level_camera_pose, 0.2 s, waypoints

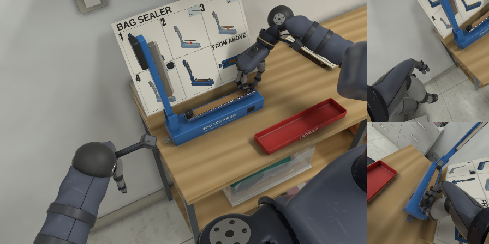R 132 719 778, 0 100 0, -90 0 -44, 20, tips 15 30 124, 24 65 125, 6 65 125, -10 41 57, -22 41 52. L -236 626 409, 0 100 0, 41 0 -91, 70, tips 15 -4 125, 24 -89 126, 6 -89 125, -10 -40 66, -22 -39 60. Base. Camera 810, -9 74 66, 99 12 0
R533680445500600500410500456020t500500500i500500500m500500500r500500500l500500500 L441656352500600500541500409070t500500500i500500500m500500500r500500500l500500500 B500500500

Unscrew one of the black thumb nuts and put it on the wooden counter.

R533680445500600500400500502029t500496500i500506500m500505500r501499501l500499501 Lr500500501l501500500
